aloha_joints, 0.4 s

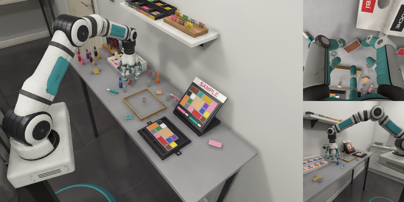R joints -44 47 73 -1 62 75, 527 448 60, -2 -4 -100, 86 -51 0, 70, tips 0 -43 147, 41 -13 147, 25 35 147, -25 34 146, -41 -13 147. Torso joints 662. Base. Camera 278 -606 826, 25 70 -67, 94 -34 0
[-0.767, 0.820, 1.274, -0.011, 1.087, 1.311, 0.44, 0.000, -0.043, 0.147, 0.041, -0.013, 0.147, 0.025, 0.035, 0.147, -0.025, 0.034, 0.146, -0.041, -0.013, 0.147, 0.662, 0.000, 0.000, 0.000]

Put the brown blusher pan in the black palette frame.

[-0.766, 0.828, 1.288, -0.011, 1.065, 1.311, 0.40, 0.000, -0.038, 0.147, 0.036, -0.012, 0.147, 0.023, 0.031, 0.147, -0.023, 0.032, 0.146, -0.037, -0.012, 0.147, 0.662, 0.000, 0.000, 0.000]
